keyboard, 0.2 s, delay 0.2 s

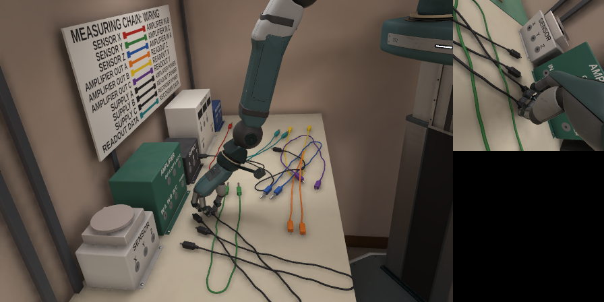R -94 550 770, -10 98 18, -91 -1 -42, 8, tips 15 34 124, 25 56 126, 3 58 124. Base. Camera 567, -4 44 90, 100 9 0

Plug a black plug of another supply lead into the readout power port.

> x8 thumb -1 -2 2 middle 0 1 1
